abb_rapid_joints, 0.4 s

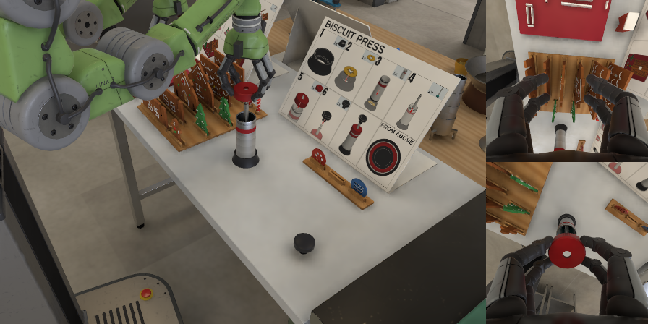R joints -30 -10 83 34 128 138 -155, 467 28 213, 0 0 -100, 68 -73 0, 38, tips 19 -27 145, 18 27 146, -18 28 146, -18 -28 146. L joints 31 -29 78 64 59 -147 -136, 397 384 184, 0 0 -100, 97 26 0, 57, tips 19 37 147, 18 -36 146, -18 -36 147, -18 37 146. Torso joints 819. Base. Camera 116 -767 735, 30 70 -65, 92 -40 0
T_ROB_R: MoveAbsJ [-30.2,-9.7,83.3,34.2,127.8,137.6,-154.9], vmax, fine, tool0;
T_ROB_R: g_MoveTo 38.1;
T_ROB_R: Set_thumb [19.3,-26.9,145.4];
T_ROB_R: Set_index [18.4,27.2,145.6];
T_ROB_R: Set_middle [-18.4,27.8,145.7];
T_ROB_R: Set_ring [-18.4,-28.0,145.7];
T_ROB_L: MoveAbsJ [30.6,-29.1,77.7,63.7,59.3,-146.6,-136.3], vmax, fine, tool0;
T_ROB_L: g_MoveTo 57.1;
T_ROB_L: Set_thumb [18.8,36.8,146.9];
T_ROB_L: Set_index [18.4,-36.3,146.4];
T_ROB_L: Set_middle [-18.4,-36.5,146.9];
T_ROB_L: Set_ring [-18.4,37.0,146.5];
Set_torso [819.4];
Set_base [0.0,0.0,0.0];

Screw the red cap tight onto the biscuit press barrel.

T_ROB_R: MoveAbsJ [-30.4,-8.5,80.5,34.7,129.3,135.6,-153.2], vmax, fine, tool0;
T_ROB_R: g_MoveTo 23.6;
T_ROB_R: Set_thumb [18.1,-0.3,134.7];
T_ROB_R: Set_index [18.4,-10.9,127.2];
T_ROB_R: Set_middle [-18.4,-11.1,127.3];
T_ROB_R: Set_ring [-18.4,11.0,127.3];
T_ROB_L: MoveAbsJ [30.5,-29.0,77.7,63.6,59.2,-146.6,-136.3], vmax, fine, tool0;
T_ROB_L: g_MoveTo 57.0;
T_ROB_L: Set_thumb [18.4,37.0,146.2];
T_ROB_L: Set_index [18.4,-36.6,146.1];
T_ROB_L: Set_middle [-18.4,-36.4,147.0];
T_ROB_L: Set_ring [-18.4,37.0,146.7];
Set_base [0.0,0.1,0.0];
